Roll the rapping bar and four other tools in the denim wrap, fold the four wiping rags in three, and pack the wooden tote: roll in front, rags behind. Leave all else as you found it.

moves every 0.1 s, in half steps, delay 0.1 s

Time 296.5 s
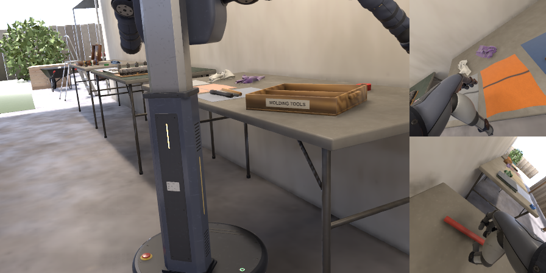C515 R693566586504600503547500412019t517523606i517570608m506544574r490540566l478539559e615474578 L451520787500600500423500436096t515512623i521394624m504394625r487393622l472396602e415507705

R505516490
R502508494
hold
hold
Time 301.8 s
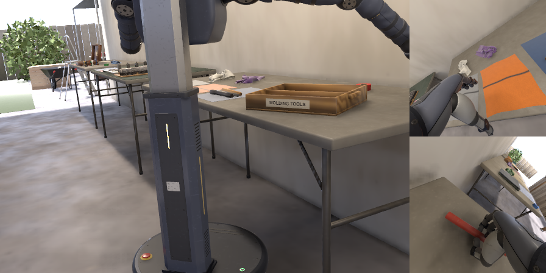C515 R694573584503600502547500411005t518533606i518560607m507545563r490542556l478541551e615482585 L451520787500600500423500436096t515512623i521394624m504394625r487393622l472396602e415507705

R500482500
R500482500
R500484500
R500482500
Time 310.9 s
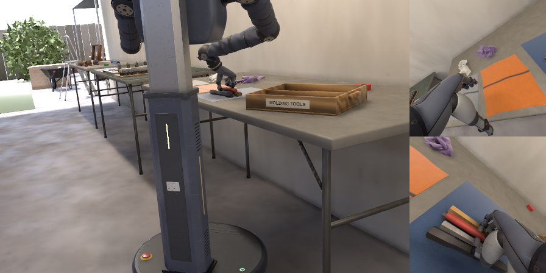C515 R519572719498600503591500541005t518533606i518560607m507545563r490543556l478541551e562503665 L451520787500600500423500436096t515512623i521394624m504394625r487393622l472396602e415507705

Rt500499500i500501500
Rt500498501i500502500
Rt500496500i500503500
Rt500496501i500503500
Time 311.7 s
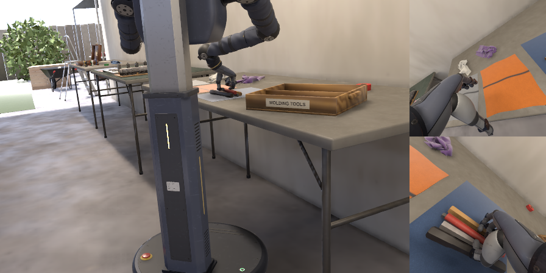C515 R519571719498600502591501541011t518528606i518565608m507544567r490542558l478540553e562503665 L451520787500600500423500436096t515512623i521394624m504394625r487393622l472396602e415507705

Rm500500505
Rr500500504l500500503
Rm500501502l500500502
Rr500500502
Rl501500501
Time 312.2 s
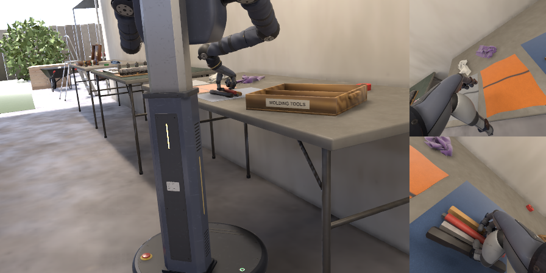C515 R519571719498600502591501541011t518528606i518565608m507544574r490540565l478540558e562503665 L451520787500600500423500436096t515512623i521394624m504394625r487393622l472396602e415507705

Rr500500501l501500501
hold
R500498500l500499501 L500500498t500499500i500501500r500501500
R500492500 L503502490500498500500m500501500
R500482500t499499500i499501500 L506504475t500498501i500502501m500503500r500503500l500502501
R500468500 L513506455500494500500r500502500
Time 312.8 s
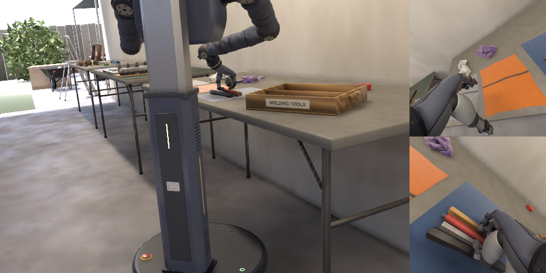C515 R519570719498600502591501541011t518528606i518565608m507544574r490540566l479539560e562503665 L452520785500600500424500435096t515511623i521396624m504394625r487394622l472396602e415508705

R500456498i500502500 L518510439500492500500t500497501i500503501m500504500r500504500l500502501
R505452490500494500500i500501500 L521514426500492500500l500502501
R513456479500486498500t501498500i500502500 L523516424500490500500t500496500i500504500m500504500r500504500l500501500
R522462468500478498500t500498500 L524518422498490500500t500494501i500502500m500501500l500502501
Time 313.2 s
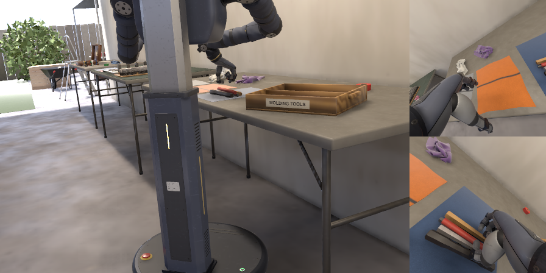C515 R520561718498600503590500544013t517527606i518567608m507544574r490540566l478539560e565500665 L455523772500600501427501431095t515508624i521399625m504399625r488398622l472399604e412517698

R527468460500472498500t500498500i499502500e561470482 L524520420498490500500t500487502i500506501m500503500r500504500l500503502
R529472456498468500500 L526520420498490500500t500497500i500501500m500501500l500501501
R531472454498466500500t500498501i500502500 L526518418498490500500t500491501i500505501m500504500r500504500l500504502
R533472452498466498500 L526518418500492500500t500503499i500501499r500503500l500501500
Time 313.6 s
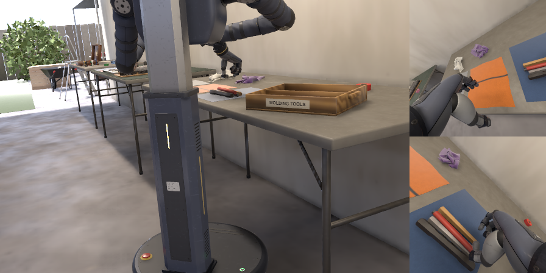C515 R525554709499600502579500562016t517525606i517569608m507544574r490540566l478539560e577494662 L461527755500600500433500426082t515499625i521403626m504401625r488403622l472401605e410527688

R533472452498466498500t500498500i500502500 L524518416500492500500t500498500i500501500m500502500r500504500l500504502
R531472452500466500500 L522516416498490500500t500489500i500506500m500504500r500503500l500502501
R531472452500464500500t500498500i500502500e561462451 L522514418498490500500t500499499i500504500m500505500r500505500l500503501e511532453
R533470453498466498500e560456449 L522516420498490500500t500500499m500505500
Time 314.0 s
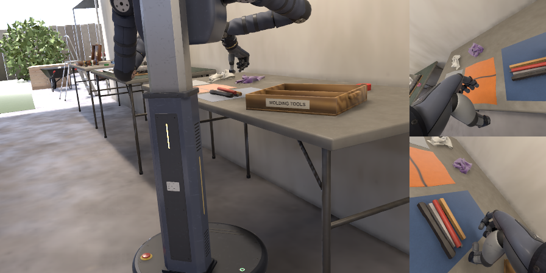C515 R532548699499600502560499580020t517523606i517571608m507544574r490540566l478539560e591488653 L466530737500600500439500421071t515493625i521408626m504405625r488407622l472406608e410534677

R537472453498466498500t499498500i499502500 L524516420498490500500t500502499i500502499m500505500r500505500l500503501
R535472451498466500500 L524518420500490500500i500503500m500505500r500503500l500502501
R532472450498466500500t500498500i500502500 L522520420500490502500t500496500i500504500m500505500r500504500l500504501
R529474452500468498500t500499500i500501500 L523518424498492502500t500495500m500501500
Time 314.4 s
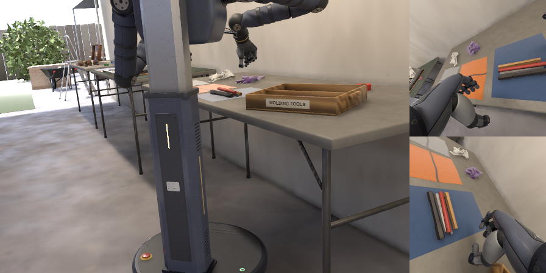C515 R539542689500600500538500592023t516521606i516573608m507544574r490540566l478539560e604480640 L471534720500600501445501417067t515494624i521412625m504412625r488412621l472410609e411540666

R527478458500470498500t500499500i500501500 L521514434498492500500t500486500i500507500m500503500l500503500
R520484470498478500500 L514512451t500498500i500501500m500501500r500501500
R511488483498486500500 L510508467500496500500t500490499i500506500m500505500
R504494494500492500500 L505504484t500506500i500499500m500501500
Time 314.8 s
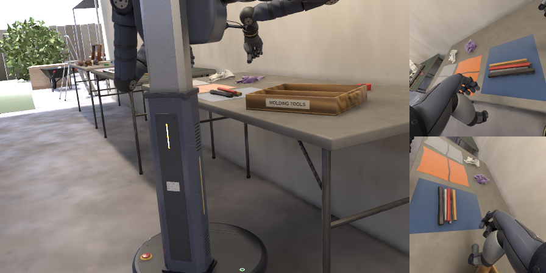C515 R545538681501600500520500598024t516520606i516574608m507544574r490540566l478539560e612475625 L475537707500600500449500414055t515486624i521416626m504415625r488415621l472414609e413544657

R500498498
hold
R500500500
hold
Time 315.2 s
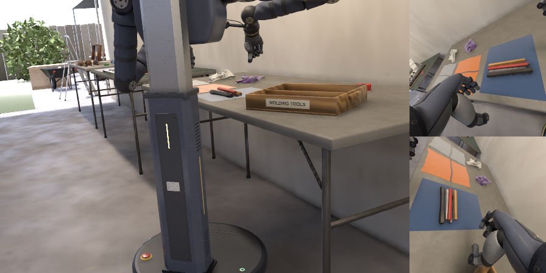C515 R545537680501600500517500598024t516520606i516574608m507544574r490540566l478539560e613474622 L475537706500600500450500413059t515490625i521416626m504416625r488415621l472414609e413544656

Rt500498504i500504506m499500505r500500501
Rt502490513i500513514m499502521r500497512l501499504
Rt500480517i502524516m498523542r498512541l501501526
Rt498473512i504525509m498555544r497539553l497524546
Rt499478504i505516502m499552528r497565540l492560539
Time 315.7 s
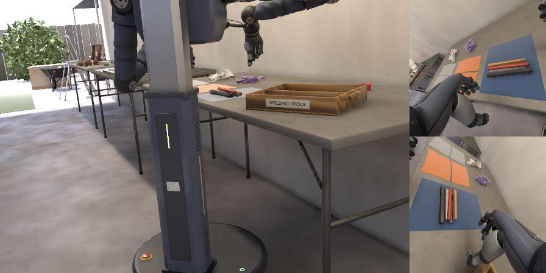C515 R545537680501600500518500598055t517505622i517595624m504554608r489542595l480536577e613474622 L475537706500600500450500414060t515490625i521416626m504416625r488415621l472414609e413544656

Rt499488499m500535508r500548517l492562516
Rm500517500r501525501l497537498
Rr500512498l500514494
Rl500506497
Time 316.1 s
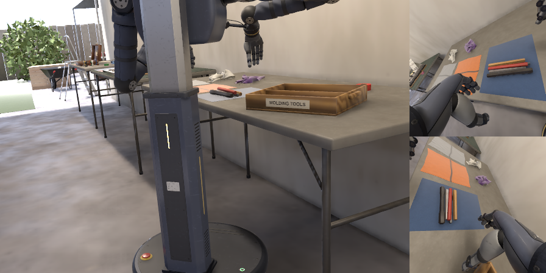C515 R545537680501600500518500598096t516488623i521605624m504603626r488599623l472599605e613474622 L475537706500600500450500414060t515490625i521416626m504416625r488415621l472414609e413544656

B500500504
B500500513
B500500524
B500500533
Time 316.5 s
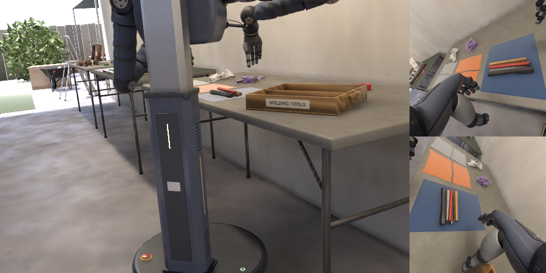C515 R543537682501600500515499599096t516488623i521605624m504606625r487607622l472604602e613474624 L473537706500600500452500412060t515490625i521416626m504416625r488415621l472414609e412544655

R498500502 L496500500 B500500542
B500500551
R498500500 B500500559
B500500565
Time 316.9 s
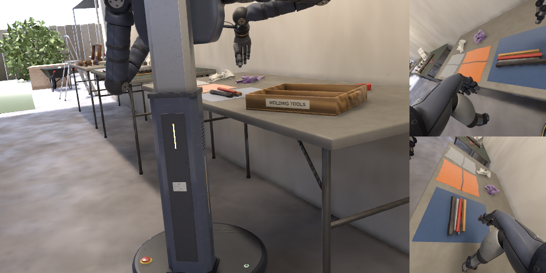C515 R531537690501600500502500600096t516488623i521605624m504606625r487607622l472604602e609474641 L458537705500600500464500407060t515490625i521416626m504416625r488415621l472414609e406544647

L498500500 B500500571
R498500500 B500500575
B500500579
B500500581
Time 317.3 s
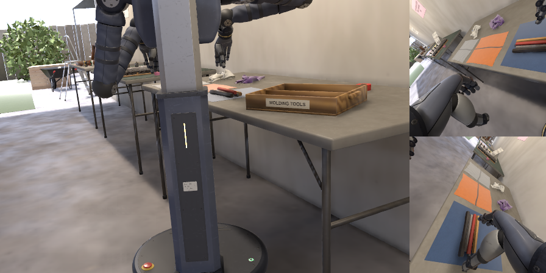C515 R511537700500600501481500598096t516488623i521605624m504606625r487607622l472604602e597474667 L436537698500600500484500401060t515490625i521416626m504416625r488415621l472414609e397544631

B500500583
B500500583
B500500582
B500500578
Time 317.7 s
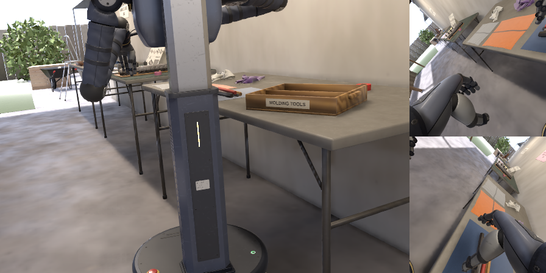C515 R485537705500600501458500591096t516488623i521605624m504606625r487607622l472604602e577474694 L413537686500600500509500400060t515490625i521416626m504416625r488415621l472414609e392544611

B500500574
B500500570
B500500564
B500500556
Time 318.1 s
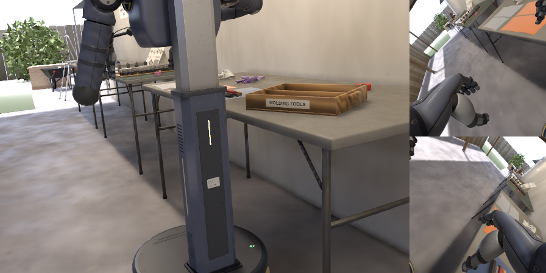C515 R462537704500600501439500579096t516488623i521605624m504606625r487607622l472604602e553474714 L396537670500600500530500405060t515490625i521416626m504416625r488415621l472414609e391544592

B500500548
B500500540
R502498500 B500500530
L502500502 B501500520
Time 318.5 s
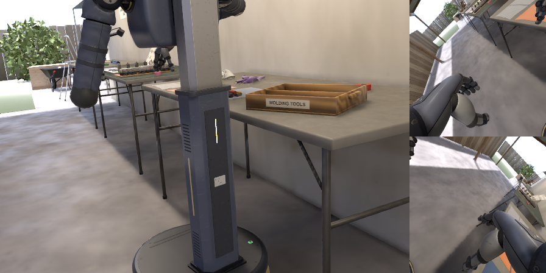C515 R448537701500600501429500570096t516488623i521605624m504606625r487607622l472604602e536474724 L387537658500600500543500410060t515490625i521416626m504416625r488415621l472414609e393544580

R502500502 B501500510
B503500503
B510500500
R502500500 B520500500
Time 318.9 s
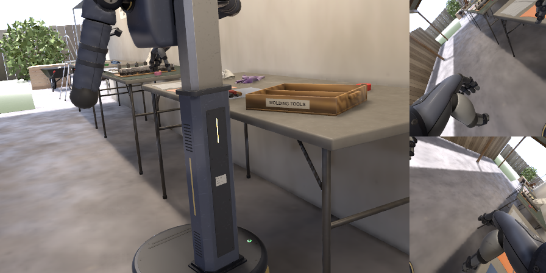C515 R445537701500600501427499568096t516488623i521605624m504606625r487607622l472604602e531474727 L385537657500600500545500411060t515490625i521416626m504416625r488415621l472414609e394544577

B530500500
B540500500
B549500501
B556500501
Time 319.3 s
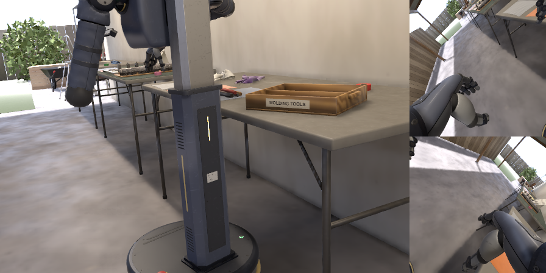C515 R437537712500600501427499568096t516488623i521605624m504606625r487607622l472604602e524474736 L377537668500600500545500411060t515490625i521416626m504416625r488415621l472414609e387544587

B561500501
B566500501
B569500501
B570500501
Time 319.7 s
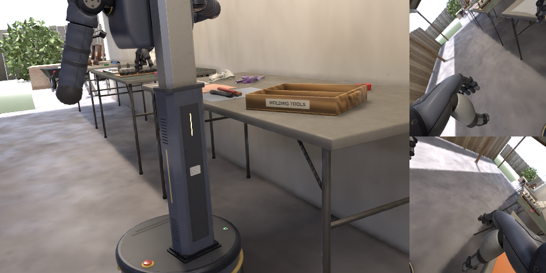C515 R420537734500600501427499568096t516488623i521605624m504606625r487607622l472604602e508474757 L361537689500600500545500411060t515490625i521416626m504416625r488415621l472414609e371544607

B569500501
B567500501
B563500500
B558500500
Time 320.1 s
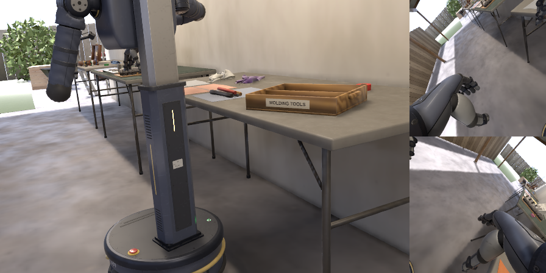C515 R402537757500600501427500568096t516488623i521605624m504606625r487607622l472604602e490474780 L343537712500600500546500411060t515490625i521416626m504416625r488415621l472414609e354544630

B551500500
B543500501
B534500501
B525500500
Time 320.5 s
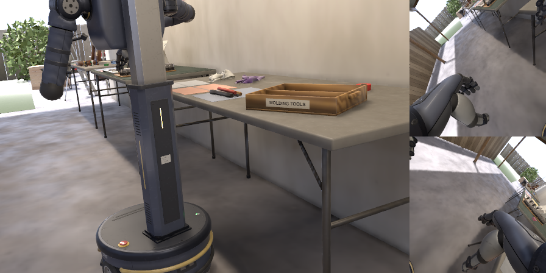C515 R389538774500600501427500568096t516488623i521605624m504606625r487607622l472604602e476474798 L330538729500600500546500411060t515490625i521416626m504416625r488415621l472414609e340544648

B515500500
B505500499
B500500495
B499500489
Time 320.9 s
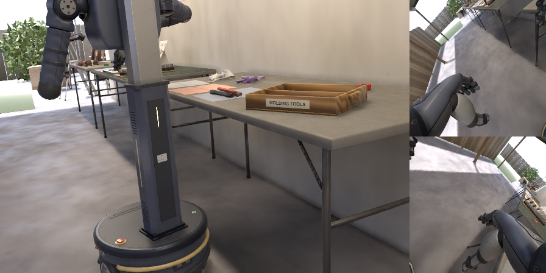C515 R386537778500600501427500568096t516488623i521605624m504606625r487607622l472604602e472474804 L327537733500600500546500411060t515490625i521416626m504416625r488415621l472414609e336544654

B500500482
B500500476
L500500504 B500500470
B500500465
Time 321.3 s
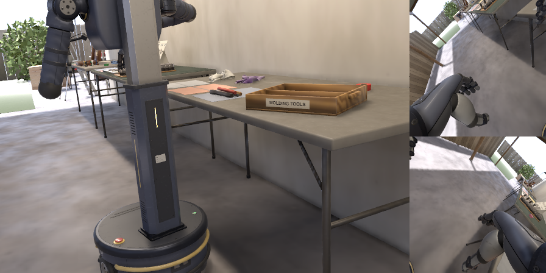C515 R392537779500600501431500572096t516488623i521605624m504606625r487607622l472604602e478474801 L330537738500600500541500409060t515490625i521416626m504416625r488415621l472414609e335544657

B500500459
R502500500 B500500454
B500500448
B500500444
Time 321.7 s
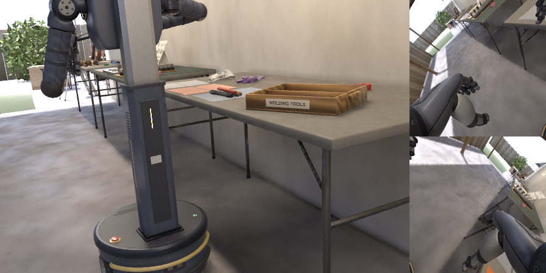C515 R405537782500600501440500580096t516488623i521605624m504606625r487607622l472604602e492474793 L339537748500600500529500404060t515490625i521416626m504416625r488415621l472414609e333544667

B500500439
L502500500 B500500435
B500500430
R502498500 B500500427
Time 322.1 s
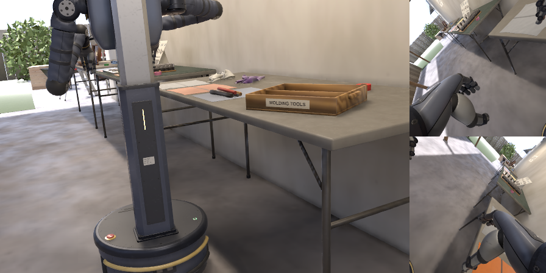C515 R425537782500600501456500590096t516488623i521605624m504606625r487607622l472604602e512474778 L354537762500600500511500401060t515490625i521416626m504416625r488415621l472414609e333544683

B500500423
B500500421
R500500498500502500500 B500500418
B500500416
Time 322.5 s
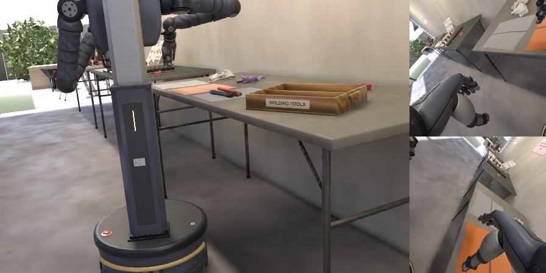C515 R449537778500600501478500597096t516488623i521605624m504606625r487607622l472604602e533474754 L375537774500600500488500401060t515490625i521416626m504416625r488415621l472414609e337544701

L500500500 B500500414
B500500414
B500500413
B500499412
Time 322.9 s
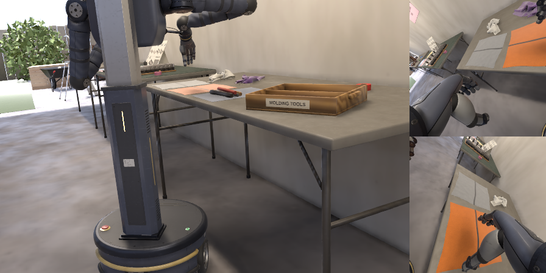C515 R474537766501600500504500600096t516488623i521605624m504606625r487607622l472604602e548474723 L401537782500600500463500407060t515490625i521416626m504416625r488415621l472414609e346544721

B500499412
B500499413
R500500500 B499499415
B500499416
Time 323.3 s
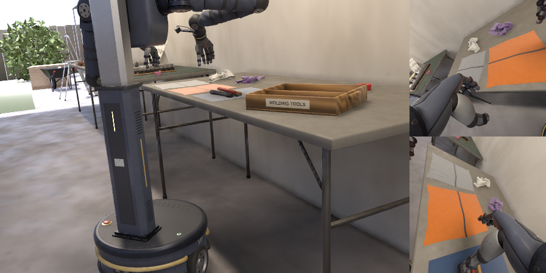C515 R495537749501600500529500596096t516488623i521605624m504606625r487607622l472604602e556474688 L429537783500600500441500420060t515490625i521416626m504416625r488415621l472414609e360544738

B500499418
B500499420
B500499424
B500499427
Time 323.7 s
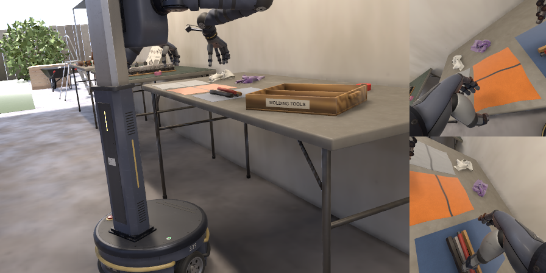C515 R510537728501600500551500586096t516488623i521605624m504606625r487607622l472604602e555474654 L454537777500600500423500436060t515490625i521416626m504416625r488415621l472414609e376544750

B499499431
B499499435
B500499439
B500499443
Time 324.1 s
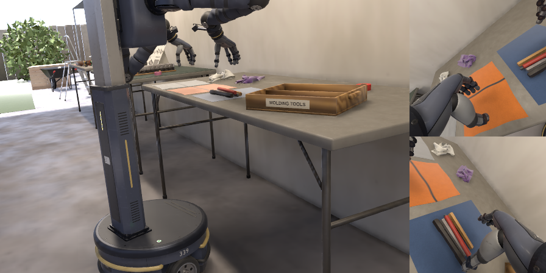C515 R519537709501600500567500574096t516488623i521605624m504606625r487607622l472604602e547474627 L473537768500600500412500453060t515490625i521416626m504416625r488415621l472414609e392544757

R500500502 B500499449
B499499455
B499499460
B499499465
